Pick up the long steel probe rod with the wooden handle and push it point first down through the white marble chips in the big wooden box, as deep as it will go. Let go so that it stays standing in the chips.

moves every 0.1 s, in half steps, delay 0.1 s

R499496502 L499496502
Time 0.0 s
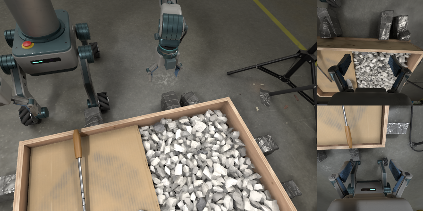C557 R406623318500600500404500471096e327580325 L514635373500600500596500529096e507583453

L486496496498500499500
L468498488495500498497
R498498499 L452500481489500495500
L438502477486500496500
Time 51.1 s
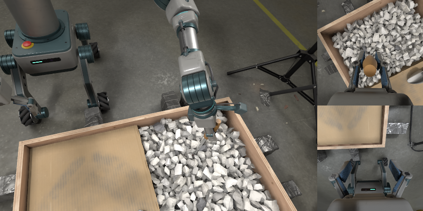C557 R406623318500600500404500471096e327580325 L553634317545589489476500403028e512567399

L500510511499510502500
L496510509500502500500
L494512508500494500500
L492512508501484498500
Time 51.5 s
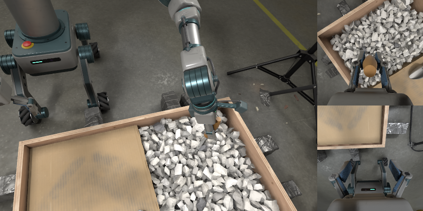C557 R406623318500600500404500471096e327579325 L553634318544589485471498404028e514566403

L493514506501478498500
L494514504503472499500
L495514502504472500500
L495514502504482500500e482506466
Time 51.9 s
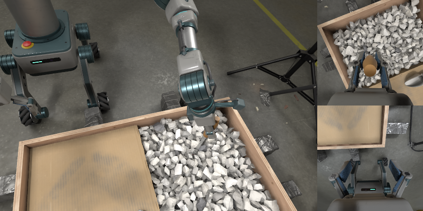C557 R406623318500600500404500471096e327579325 L552634319547588494489498401028e513567400

Le489502480
hold
hold
hold
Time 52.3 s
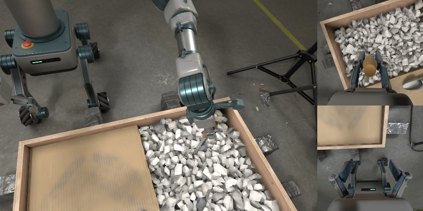C557 R406623318500600500404500471096e327579325 L552634318548588496494499400028e511567397

hold
hold
hold
hold
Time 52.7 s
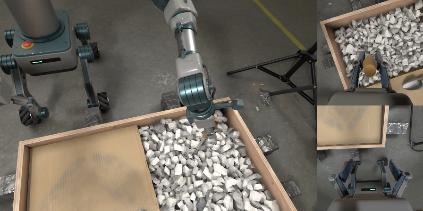C557 R406623318500600500404500471096e327579325 L552634318548588496494499400028e511567397

hold
L498514504502498501500
L497516503502486501500
L495516502504472500500
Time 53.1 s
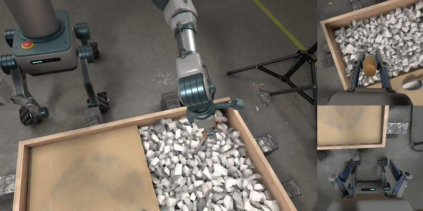C557 R406623318500600500404500471096e327579325 L552634318548588497496499400028e511567397

L496518500504470500500
L497518501504476502500
L499518502503484503500
L500520504501490503500
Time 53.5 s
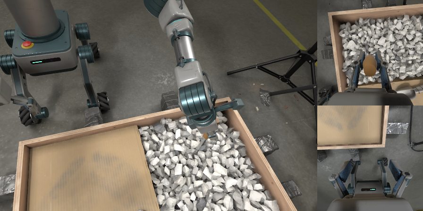C557 R405623318500600500404500471096e327579325 L552634318547588508517500401028e507568390

L500520504500498504500
L499520506500506504500
L499520506499516502500
L499520508499522502500
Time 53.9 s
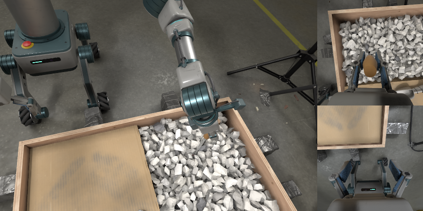C557 R405623318500600500404500471096e327579325 L552634318546589507516500401028e506567389

L497522507499528502500
L493522506498532499500
L491524505499534497500
L492524503501534498500
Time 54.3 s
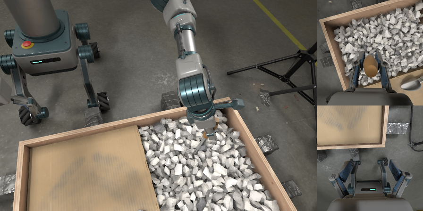C557 R405623318500600500404500471096e327579325 L552634318547588495493497400028e511568397

L493524501503530499500
L492526499504526500500
L493526497504520500500
L495528498504512502500
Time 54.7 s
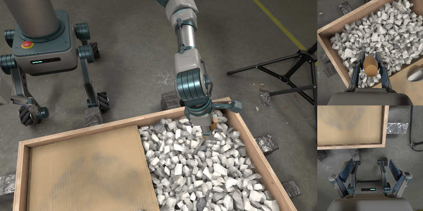C557 R405623318500600500404500471096e327579325 L551634317547587485472499404028e513567402

L496528498505502502500
L498528499505494502500
L497528501503486503500
L500528504501478503500
